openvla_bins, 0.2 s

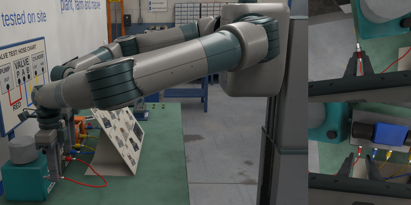R -311 156 1194, 1 96 29, 5 -29 96, 40. L -306 229 1004, 1 96 29, 6 -29 96, 15. Base. Camera 607, -2 -96 -29

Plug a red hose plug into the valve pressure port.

129 106 122 128 128 128 80 128 128 128 128 128 128 0 128 128 128
